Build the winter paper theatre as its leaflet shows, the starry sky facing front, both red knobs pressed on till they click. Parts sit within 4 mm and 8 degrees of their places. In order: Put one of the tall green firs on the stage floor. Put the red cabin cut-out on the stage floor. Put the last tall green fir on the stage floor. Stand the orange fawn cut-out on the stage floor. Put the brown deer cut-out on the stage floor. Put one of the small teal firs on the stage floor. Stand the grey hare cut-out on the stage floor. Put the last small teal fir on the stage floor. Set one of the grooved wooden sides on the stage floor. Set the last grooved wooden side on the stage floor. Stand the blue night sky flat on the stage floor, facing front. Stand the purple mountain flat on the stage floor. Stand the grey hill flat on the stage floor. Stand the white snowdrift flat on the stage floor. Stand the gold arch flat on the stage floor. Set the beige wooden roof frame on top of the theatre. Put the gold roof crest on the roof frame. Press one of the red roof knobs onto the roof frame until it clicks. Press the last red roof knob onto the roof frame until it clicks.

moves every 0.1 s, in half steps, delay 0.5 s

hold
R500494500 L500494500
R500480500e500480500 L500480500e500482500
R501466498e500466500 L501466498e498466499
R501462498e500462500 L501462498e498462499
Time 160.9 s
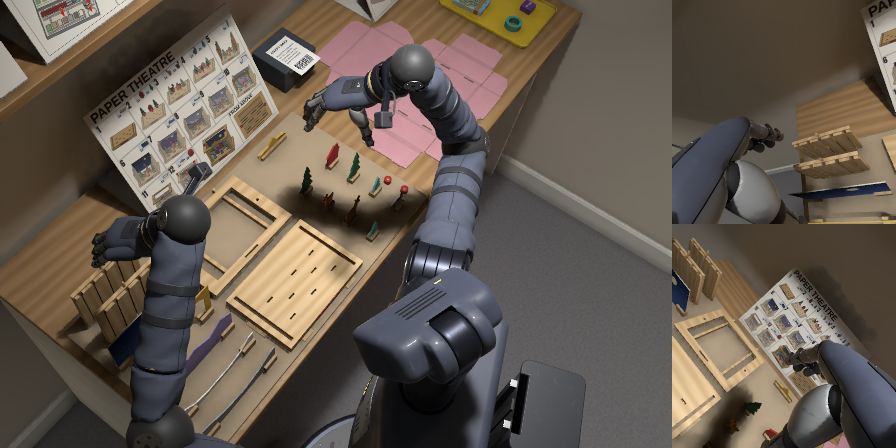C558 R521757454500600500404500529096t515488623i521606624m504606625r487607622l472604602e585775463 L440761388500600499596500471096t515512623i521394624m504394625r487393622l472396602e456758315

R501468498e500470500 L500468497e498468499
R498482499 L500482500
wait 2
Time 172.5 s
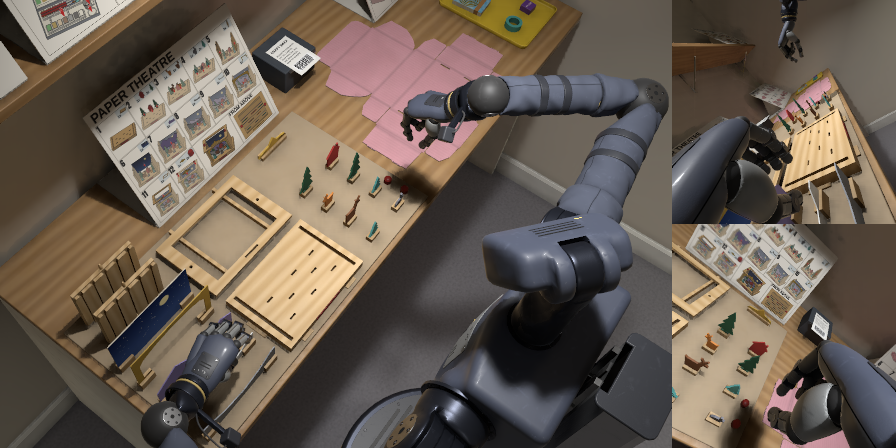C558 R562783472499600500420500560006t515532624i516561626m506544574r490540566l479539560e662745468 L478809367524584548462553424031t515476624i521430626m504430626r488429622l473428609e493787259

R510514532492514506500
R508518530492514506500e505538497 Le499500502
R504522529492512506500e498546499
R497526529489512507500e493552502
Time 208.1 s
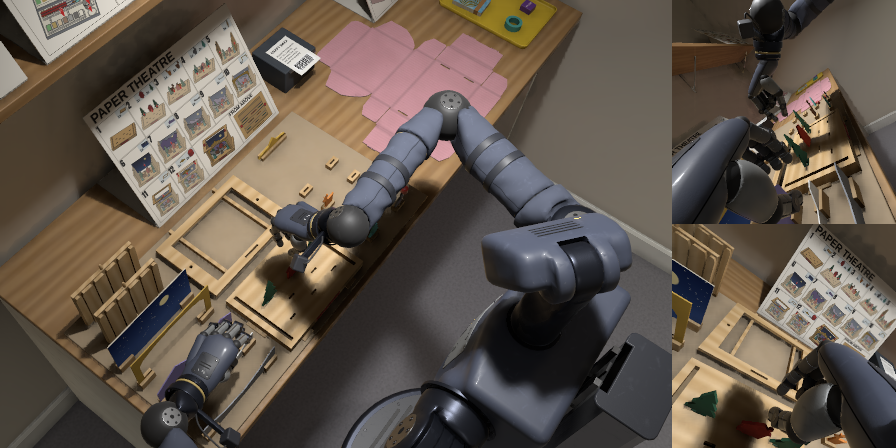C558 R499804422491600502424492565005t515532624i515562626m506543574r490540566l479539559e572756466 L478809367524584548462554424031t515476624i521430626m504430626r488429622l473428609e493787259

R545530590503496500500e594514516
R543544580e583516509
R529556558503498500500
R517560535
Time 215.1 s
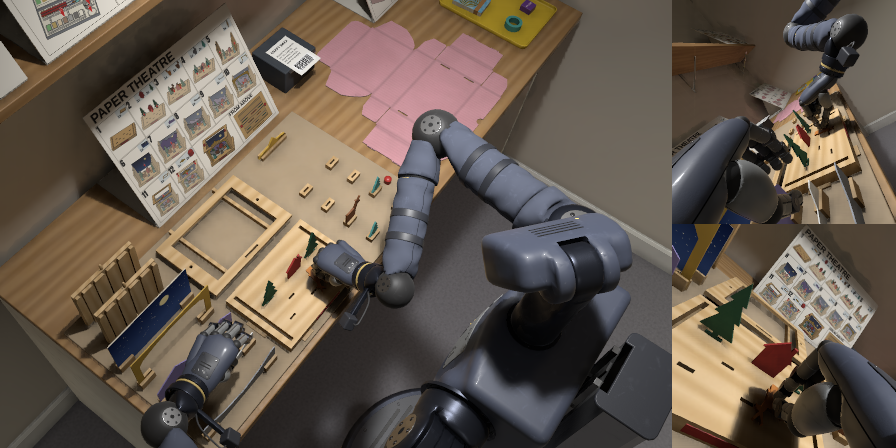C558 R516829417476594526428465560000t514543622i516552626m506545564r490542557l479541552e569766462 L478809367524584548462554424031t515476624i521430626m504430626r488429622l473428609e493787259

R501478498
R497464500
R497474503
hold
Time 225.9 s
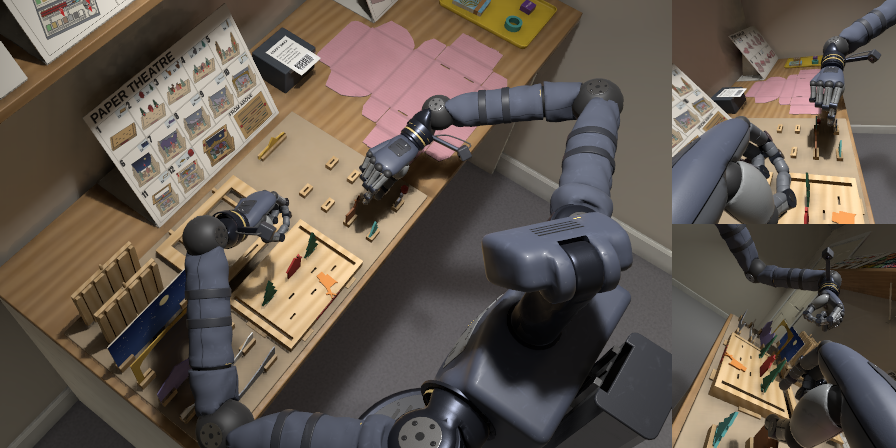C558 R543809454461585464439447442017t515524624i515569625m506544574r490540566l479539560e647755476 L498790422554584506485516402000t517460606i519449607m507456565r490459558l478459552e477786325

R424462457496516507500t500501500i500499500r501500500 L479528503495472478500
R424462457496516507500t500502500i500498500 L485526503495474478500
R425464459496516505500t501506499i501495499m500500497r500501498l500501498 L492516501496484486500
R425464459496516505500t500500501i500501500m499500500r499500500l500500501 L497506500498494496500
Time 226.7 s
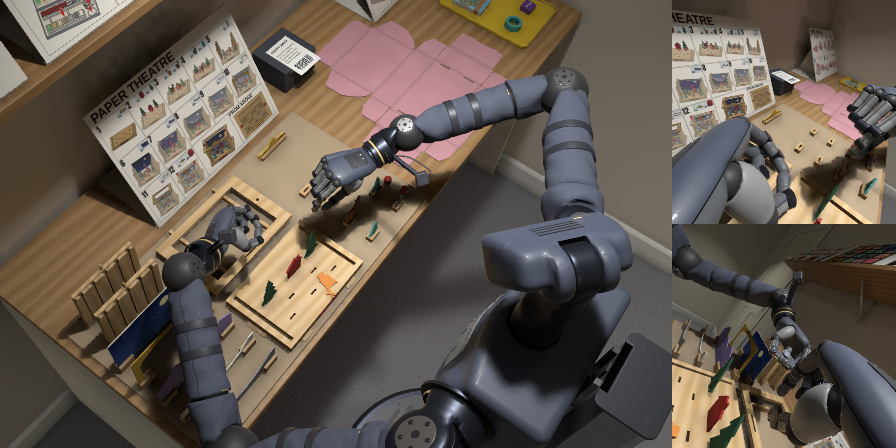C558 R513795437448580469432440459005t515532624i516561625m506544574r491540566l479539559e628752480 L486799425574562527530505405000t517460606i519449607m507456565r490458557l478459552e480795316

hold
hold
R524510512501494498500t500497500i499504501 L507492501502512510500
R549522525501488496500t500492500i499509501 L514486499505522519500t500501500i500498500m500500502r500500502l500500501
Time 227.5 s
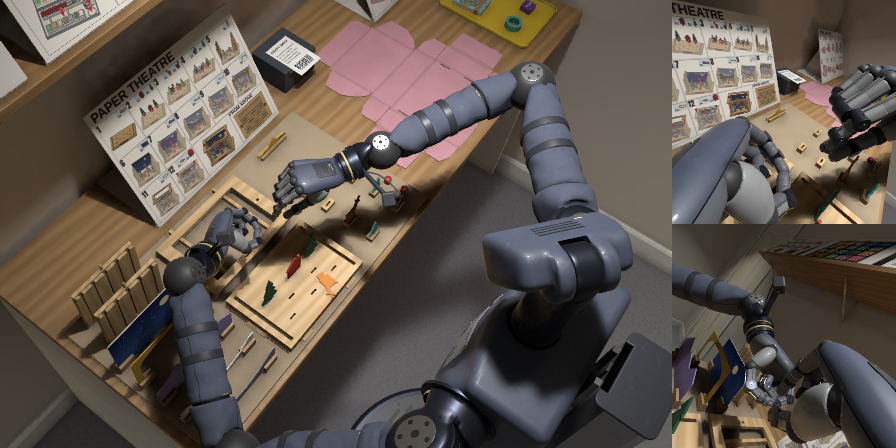C558 R496787429441577475430436469006t515532625i516561625m506544574r490540566l478539560e612749480 L486799425574560528533503406000t518460606i519449607m507456565r490458557l478459552e480796316

R575536541504484493500 L529482493506526524500r500500502l500500502e490476515
R575536541502484494500 L531484494506526524500i500499500r500500502
R576536543502484494500 L531486494504526524500r500500501
R575534541504484493500 L532488493504526524500l500500502
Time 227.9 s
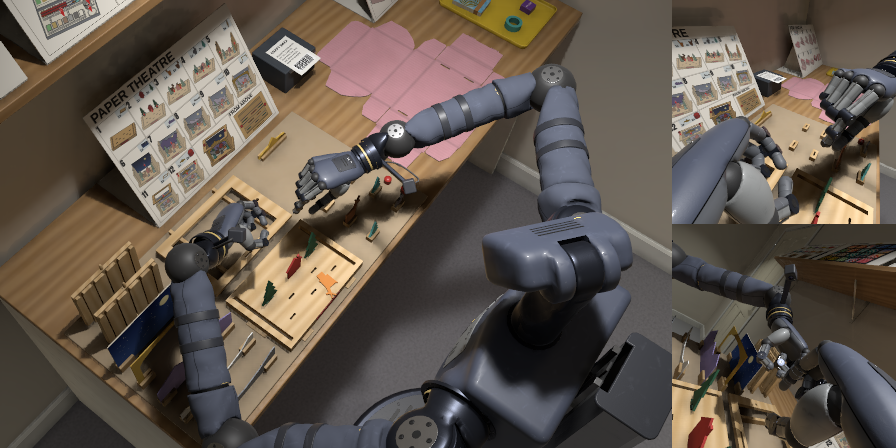C558 R510794436446579471431439461017t515525625i515570626m506544574r490540566l478539560e625751481 L490796424568572517513511402006t517468607i518438608m507456568r490459561l479460554e479793320

R566532537504484493500 L533490491504528524500
R554526529504486495500 L533494491505528522500
R530514517503490497500 L532496493506526524500
L533502491506526524500
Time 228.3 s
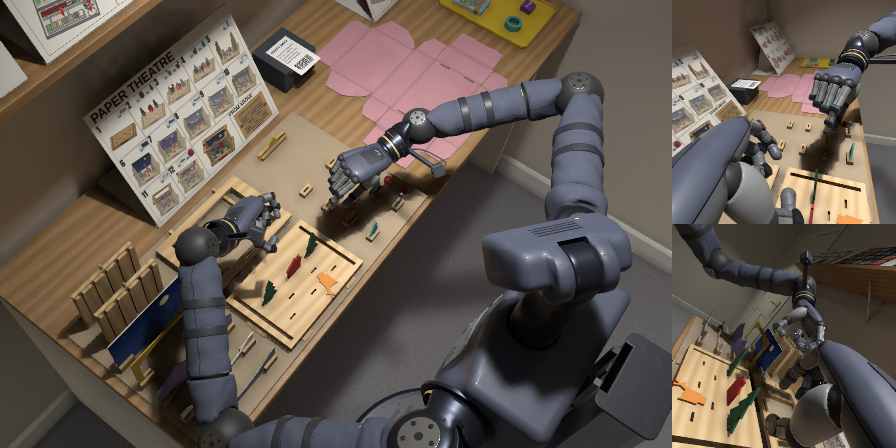C558 R527802445453582467434443451018t515524625i515570626m506544574r490540566l478539560e639754479 L495793423556583508491515402020t517477606i517428608m507456574r490460566l478460558e477788323

R498500499 L533506491504526524500
L530510492504526524500
L530514492506526524500
L530520492506526524500
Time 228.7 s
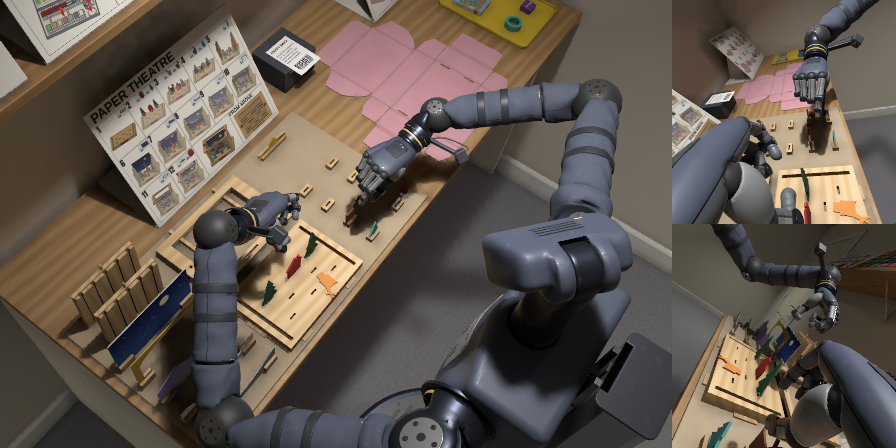C558 R542809453460584464438446443018t515524625i515570626m506544574r490540566l478539560e647755476 L502791421541591501468515406020t517477606i517428608m507456574r490460566l478460560e477785327

L528524492504526524500
L524532494505524522500
L528558492503518515500
L530584492501512508500
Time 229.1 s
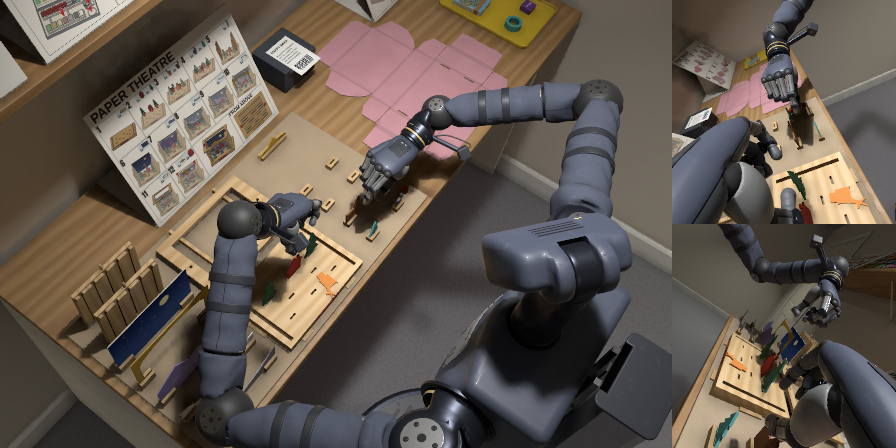C558 R543809453462585464439447441018t515524625i515570626m506544574r490540566l478539560e647755476 L509793419523597498448510415020t517477606i517428608m507456574r490460566l478460560e477783330

L524598494
L515598494
L507586495502500501500
R500500500 L501568498
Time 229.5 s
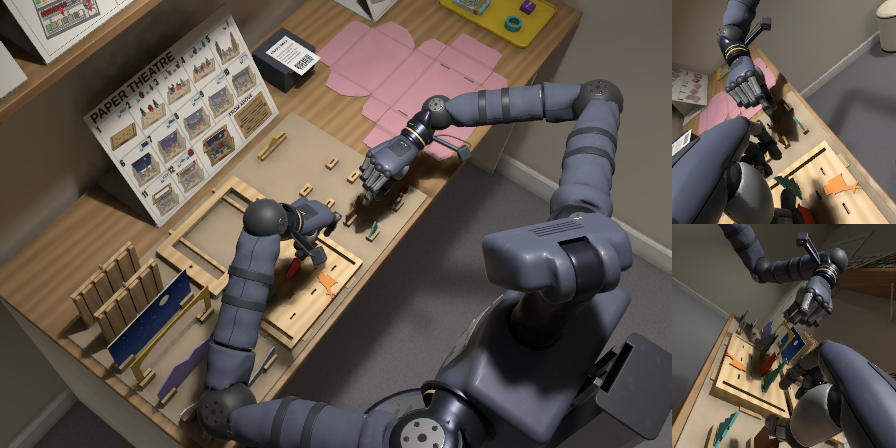C558 R543809454462585464439447441018t515524625i515570626m506544574r490540566l478539560e647755476 L514799417504600499431502428020t517477606i517428608m507456574r490460566l478460560e477783332

L500540500
hold
hold
hold
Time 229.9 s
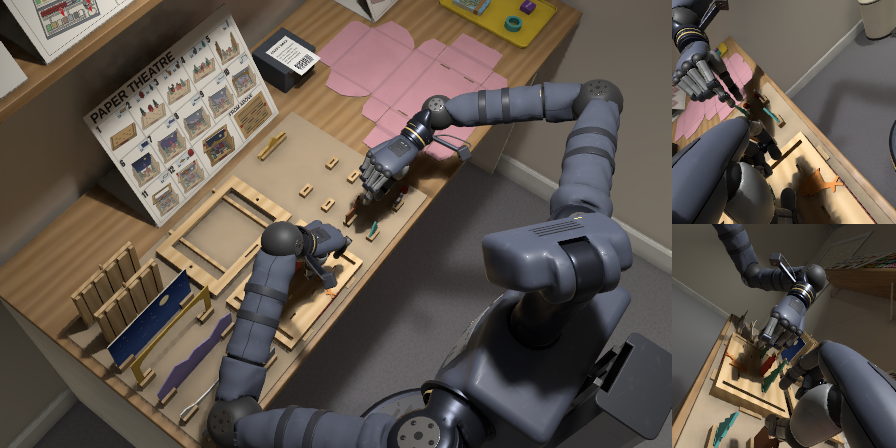C558 R543809454462585464439447441018t515524625i515570626m506544574r490540566l478539560e647755476 L519819416500600499427500431020t517477606i517428608m507456574r490460566l478460560e481793329

hold
L500508500500498500500e497496497
L502516501
L501520498500498500500
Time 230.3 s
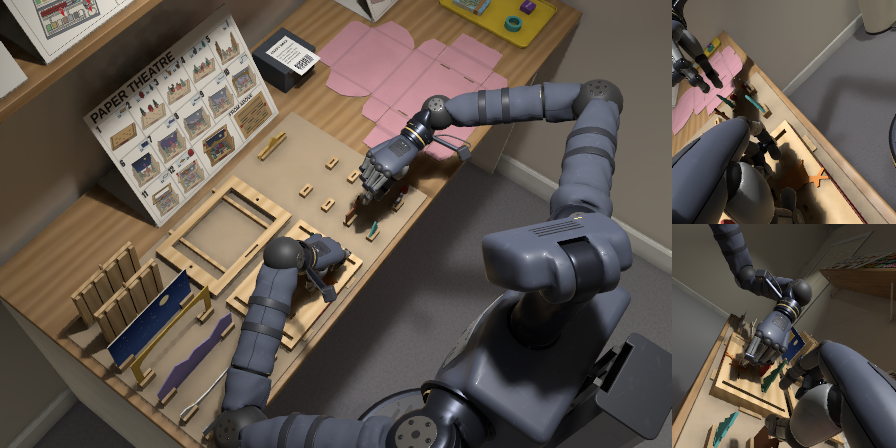C558 R543809454462585464439447441018t515524625i515570626m506544574r490540566l478539560e647755476 L519828416500600500427500431020t517477606i517428608m507456574r490460566l478460560e483797326

L501520498
L500518500
L500514500
L500510500
L500508500
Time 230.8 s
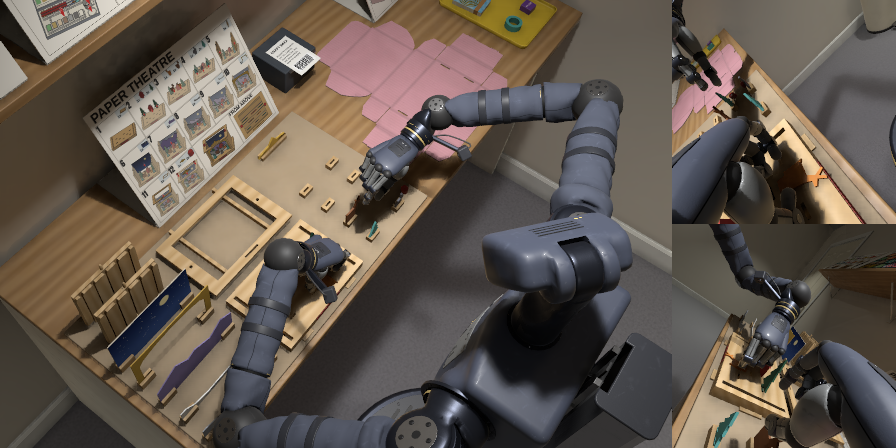C558 R543809454462585464439447441018t515524625i515570626m506544574r490540566l478539560e647755476 L519830416500600500428500431020t517477606i517428608m507456574r490460566l478460560e483797326

hold
hold
hold
L498502499t501496500i500503501
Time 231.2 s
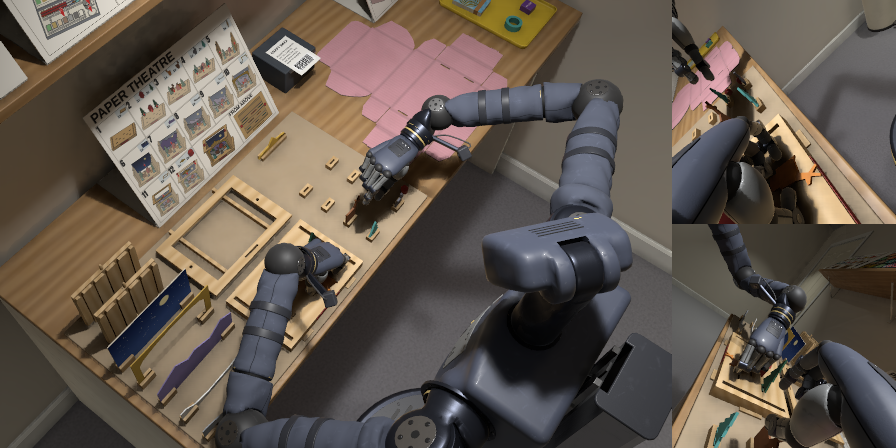C558 R543809454462585464439447441018t515524625i515570626m506544574r490540566l478539560e647755476 L520834416500600500428500430020t517477606i517428608m507456574r490460566l478460560e483799325

Lt501495500i500504501
Li501504500
Li500505500
Lt500499500i500505500
Lt500499500i500504501
Lt500498500i500504501
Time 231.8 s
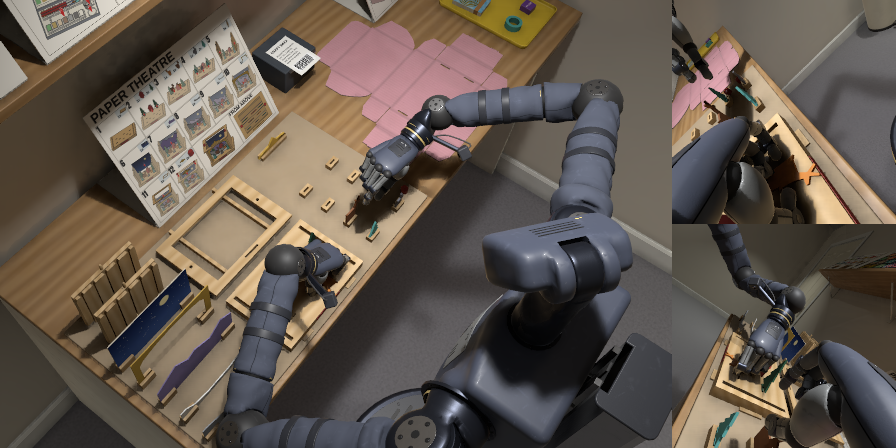C558 R543809454462585464439447441018t515524625i515570626m506544574r490540566l478539560e647755476 L520834416500600500428500430019t517477606i517429607m507456574r490460566l478460560e484799325

L500502500i500499500
Lt500499499i500502499r500500499l501500499
Lt500497499i500503499m500500497r500500497l501500497
Lt500498499
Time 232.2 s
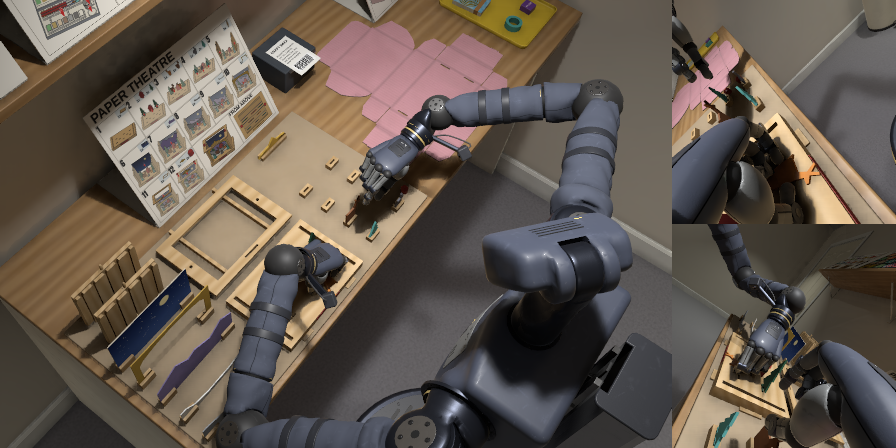C558 R543809454462585464439447441018t515524625i515570626m506544574r490540566l478539560e647755476 L519834416500600500428500430012t517472606i518435607m507456574r490460566l478460560e484799325

L500500500t501497499i501505499m500500497r500500497l500500497
L498494499m500500497r500500497
L498486499t500497499m500500497r500500497l500500498
L500480500m500500497r500500497l500499498
L503480500
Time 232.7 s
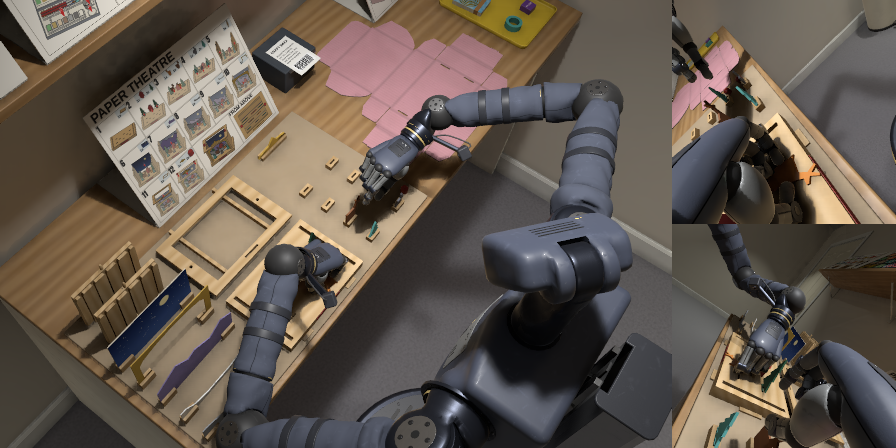C558 R543809454462585464439447441018t515524625i515570626m506544574r490540566l478539560e647755476 L519834416500600500428500430010t517471606i518436607m507456572r490460564l479460558e484799325

L500488500m500500497r500499498l500499498
L500496500
hold
Lr499499499
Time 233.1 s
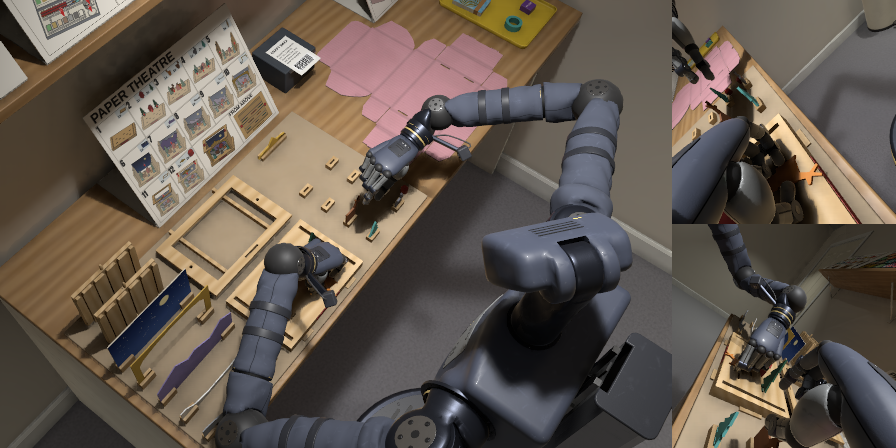C558 R543809454462585464439447441018t515524625i515570626m506544574r490540566l478539560e647755476 L519833416500600500428500430010t518471607i518436608m507456569r490460561l479460555e483799325

L500498500
L500494500
L500490500
L500488500
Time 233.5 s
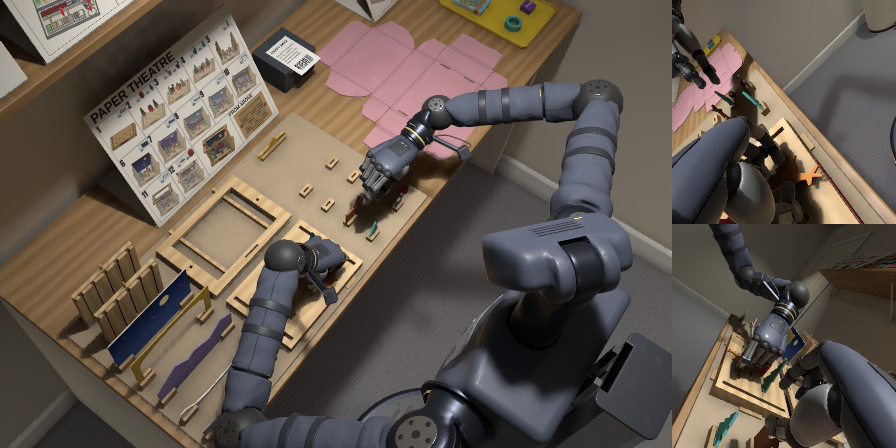C558 R543809454462585464439447441018t515524625i515570626m506544574r490540566l478539560e647755476 L519830416500600500428500430010t518471607i518436608m507456565r491459558l478459553e483798326

L500490500
L501494498
hold
hold
hold
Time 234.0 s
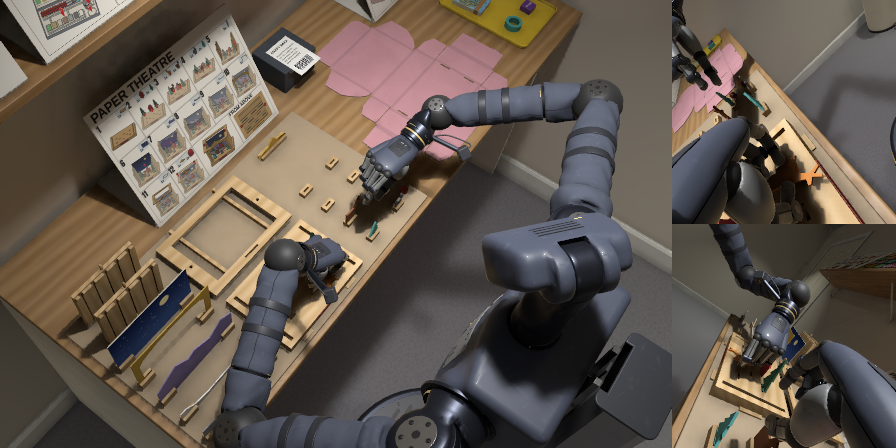C558 R543809454462585464439447441018t515524625i515570626m506544574r490540566l478539560e647755476 L519829416500600500428500430010t518471607i518436608m507456565r490458558l478459552e483797326

L499474502
L497444500
L496426502
L493420502498500499500
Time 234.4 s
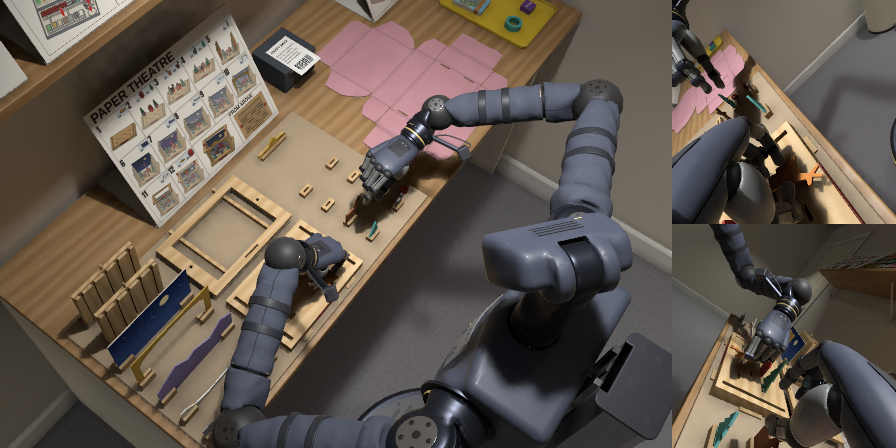C558 R543809454462585464439447441018t515524625i515570626m506544574r490540566l478539560e647755476 L520828416500600500428500430010t518471607i518436608m507456565r490458558l478459552e482797326

L489416504498496496500
L485416506498488490500
L482430506497482482500
L479446506495476478500
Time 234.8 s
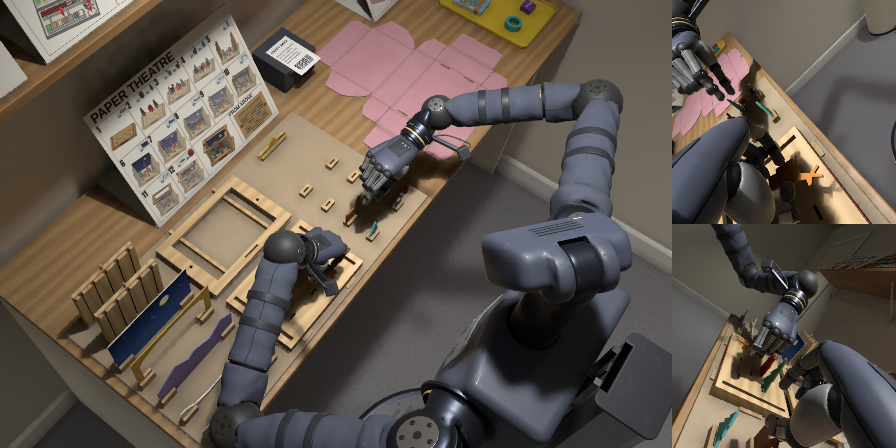C558 R543809454462585464439447441018t515524625i515570626m506544574r490540566l478539560e647755476 L519820416500600500428500430010t518471607i518436608m507456565r490458558l478459552e481794327

L476456506495472475500
L475460505495472475500
L472466505495472475500
L470470508495472475500
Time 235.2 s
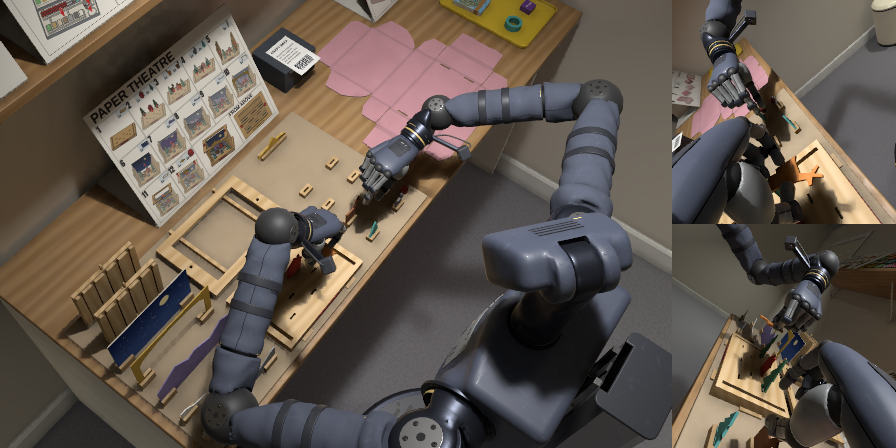C558 R543809454462585464439447441018t515524625i515570626m506544574r490540566l478539560e647755476 L517802417505600499433503426010t518471607i518436608m507456565r490458558l478459552e478786331

L467476509495472475500
L464480509496472476500
L463488511496472476500
L461494512495472475500
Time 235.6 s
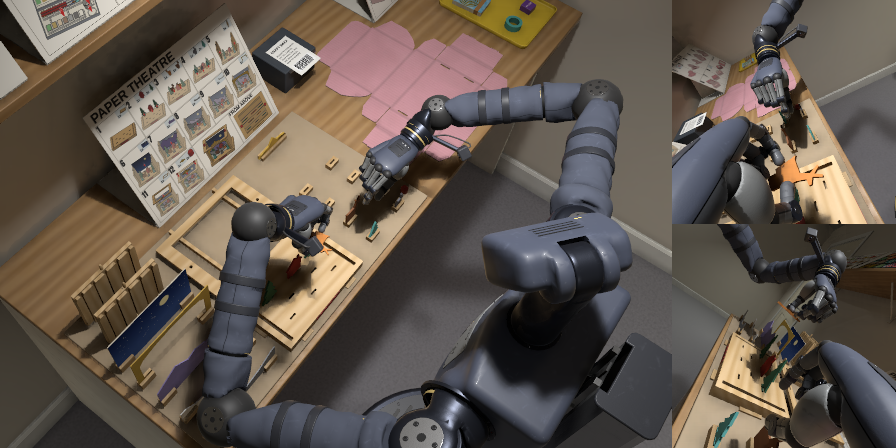C558 R543809454462585464439447441018t515524625i515570626m506544574r490540566l478539560e647755476 L512792418524597498451511414010t518471607i518436608m507456565r490458558l478459552e477784330

L461504509495472475500
R497498497500502500500t500506500i500494500 L461510509496472476500
R477488486499506502500t500507500i500493500 L464516509496472476500e501512480
R454478474496512505500t500507500i500493500 L467520509495472475500
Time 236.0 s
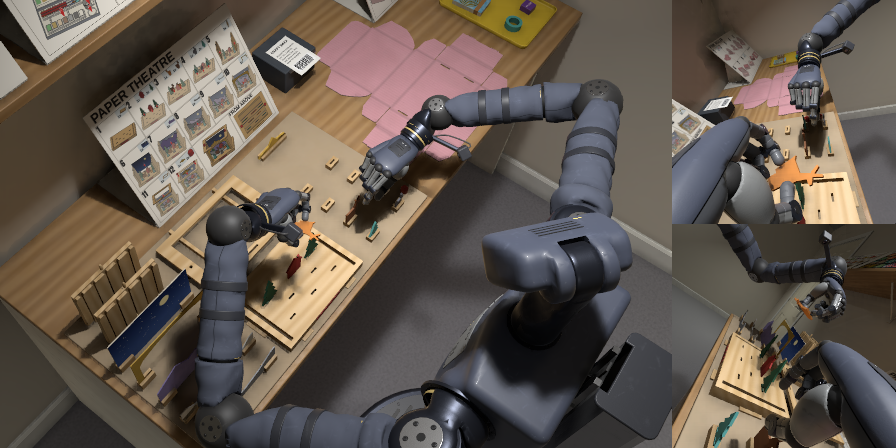C558 R543809454462585464439447441018t515524625i515570626m506544574r490540566l478539560e647755476 L505787420542591502473515405010t518471607i518436608m507456565r490458558l478459552e476784327

R436470465496514505500t500505499i500495499m500500499l501500499 L466524506495472475500
R428466461496516505500t500502500i500498500m499500500 L469528506495472475500
R425464459498516506500m499500500 L475532505496472476500
R425464459498516506500t500499500 L479534503495472478500
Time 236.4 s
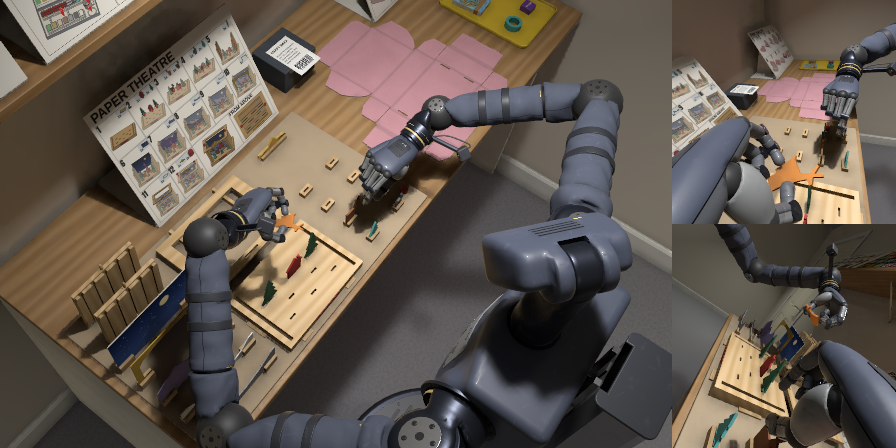C558 R542809453461585464438447442014t515527625i515567626m506544574r490540566l478539560e647755476 L497787423558581510497514401010t518471607i518436608m507456565r490458558l478459552e477787324

R425464459496516507500 L486536501494472476500
R424464457496516507500m501500500 L492534501496474476500
R424464460498516506500 L496522499499484486500
R427464460498516506500
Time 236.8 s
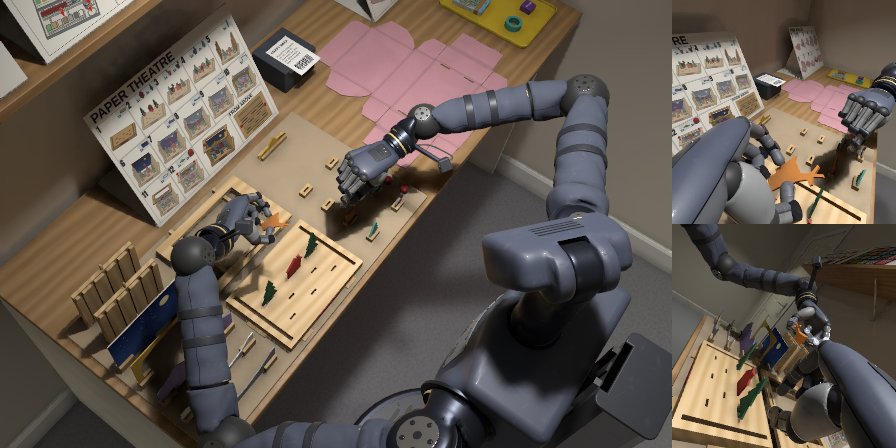C558 R527802445455582466434443451005t515533624i515562626m506544574r490540566l479539559e640754478 L491793425569569521521509403010t518471607i518436608m507456565r490458558l478459552e478791320

R434468463496516507500
R447474469495514506500
R470484483497510503500
hold
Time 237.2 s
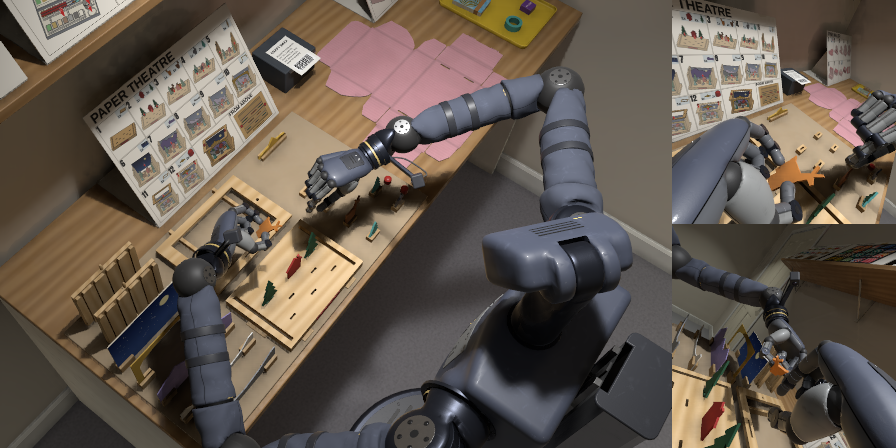C558 R510794436447580470431439460006t515532624i515562626m506544574r490540566l479539559e627752480 L488800426575558533540500408010t518471607i518436608m507456565r490458558l478459552e481797314

R500500500
hold
R500502500500500503500
R500508497497498510500
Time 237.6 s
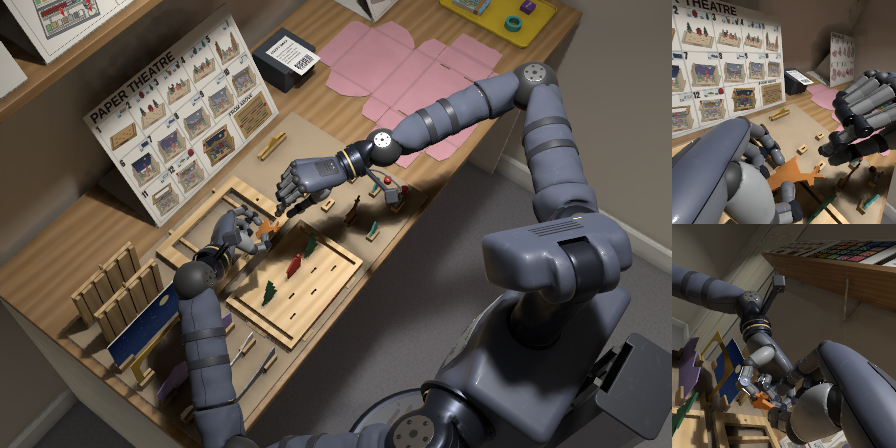C558 R497788429442577473430436469006t515532624i515562626m507544574r490540566l479539559e614750480 L488800426575557534541500409010t518471607i518436608m507456565r490458558l478459552e481798313

R498516496493498515500
R496518499
R491514498499500504500
R487512494
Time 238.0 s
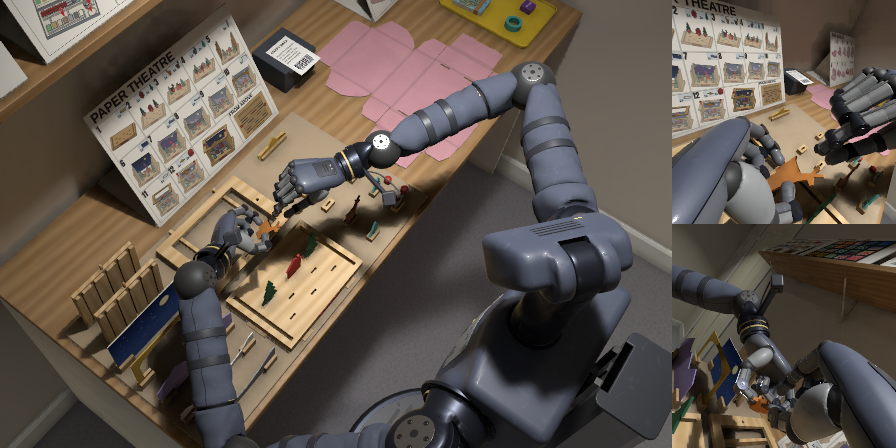C558 R496787429441576474430436470006t515532624i515562626m507544574r490540566l479539559e612749480 L488800426575557533541500409010t518471607i518436608m507456565r490458558l478459552e481798313

R487514494
R487514494
R489514494
R488514495
